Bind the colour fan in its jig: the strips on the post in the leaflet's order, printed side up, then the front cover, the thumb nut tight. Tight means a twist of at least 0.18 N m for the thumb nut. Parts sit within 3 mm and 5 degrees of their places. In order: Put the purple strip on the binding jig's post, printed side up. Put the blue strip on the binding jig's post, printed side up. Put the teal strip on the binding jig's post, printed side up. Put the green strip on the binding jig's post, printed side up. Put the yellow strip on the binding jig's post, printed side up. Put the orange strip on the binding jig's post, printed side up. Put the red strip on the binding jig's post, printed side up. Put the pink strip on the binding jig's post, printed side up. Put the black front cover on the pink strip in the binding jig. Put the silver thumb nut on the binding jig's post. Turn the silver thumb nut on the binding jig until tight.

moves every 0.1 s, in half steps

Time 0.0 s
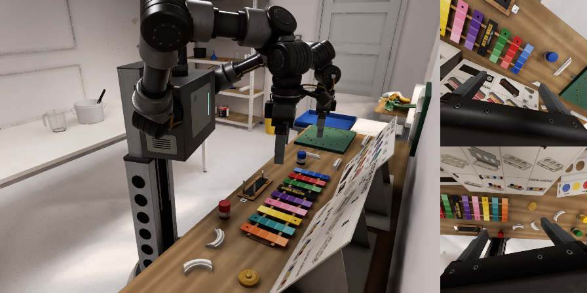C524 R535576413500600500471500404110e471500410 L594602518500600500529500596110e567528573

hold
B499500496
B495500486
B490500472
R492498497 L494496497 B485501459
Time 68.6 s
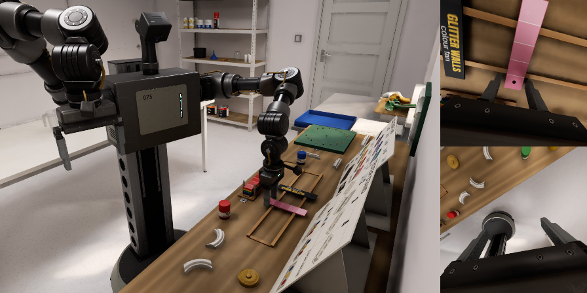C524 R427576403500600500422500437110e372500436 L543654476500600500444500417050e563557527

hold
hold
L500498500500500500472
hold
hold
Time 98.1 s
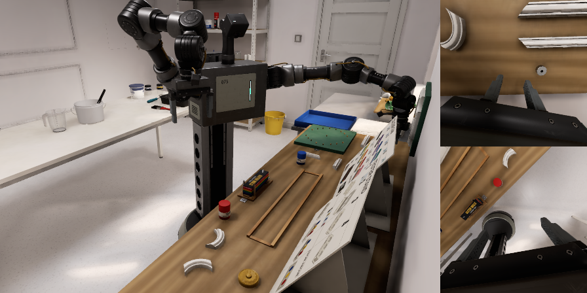C524 R476576478500600500411500454110e428500521 L708643580500600500575500567044e659559615

hold
L510502526
L524506554
L539514577
L544518582
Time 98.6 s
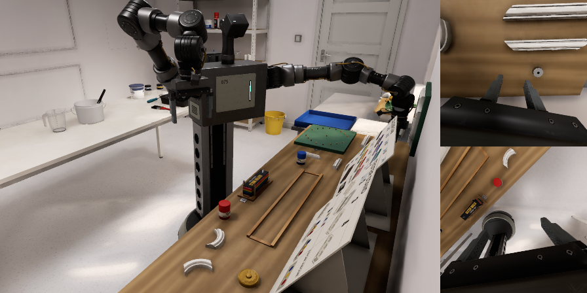C524 R476576478500600500411500454110e428500521 L713644589500600500575500567044e660560619

L538516569
L525508548
L511502524
hold
hold
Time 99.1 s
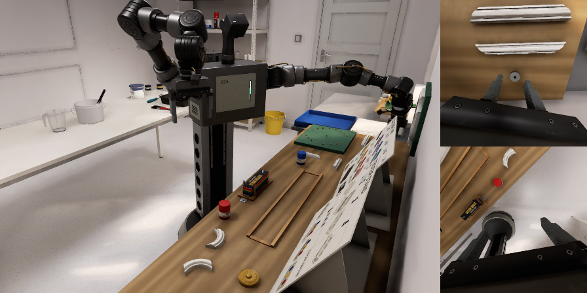C524 R476576478500600500411500454110e428500521 L719647600500600500575500567044e661564622

L500500500
hold
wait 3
L502506500
L504514501
L506524501e500528486
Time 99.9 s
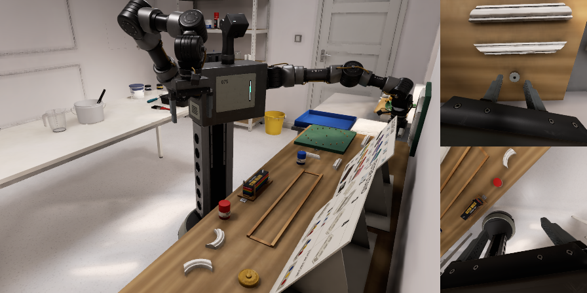C524 R476576478500600500411500454110e428500521 L719647600500600500575500567044e661565621

L506528501e498534484
L504528501e498530486
L502526500e499520494
L500520502e500512500
L498510500e502506502
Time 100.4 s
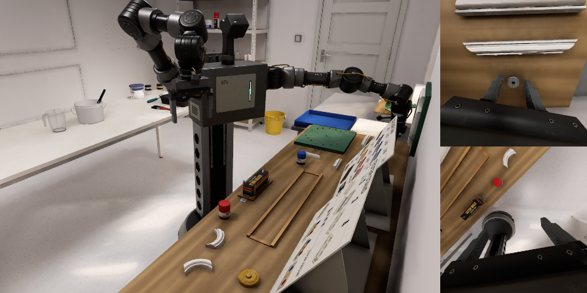C524 R476576478500600500411500454110e429501522 L720655600500600500575500567044e661571618

Le500502502
L500502500
hold
L500500500500500500473
hold
